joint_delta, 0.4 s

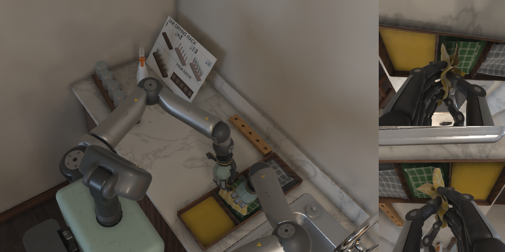R joints 114 20 -121 96 -52 20 -15, 572 -41 1052, 6 22 -97, -100 -5 -8, 2, tips 0 -7 146, 23 -1 146, 0 13 149, -23 3 146. L joints 105 24 -106 97 -65 11 -13, 561 40 1048, 8 -21 -97, 100 5 7, 3, tips 0 17 144, 23 2 145, 0 -4 147, -23 3 145. Torso joints 810. Base. Camera -87 -443 2320, 42 49 -76, 81 -58 8

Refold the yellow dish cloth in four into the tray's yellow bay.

R492528501585520408534498t500510495i500497499m500490495r500497498 L494521484586530422550497t500496499i500500500m500505498r500500499 B500500500
